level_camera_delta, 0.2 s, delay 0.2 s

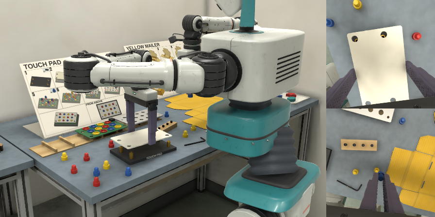R 109 378 1412, 0 100 0, 63 0 77, 12. L -74 471 1178, 0 100 0, -61 0 79, 111. Base. Camera 1354, 0 30 95, 100 0 0

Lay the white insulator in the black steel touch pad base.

R500500500500500500488 L504508499500500500493 B500500500
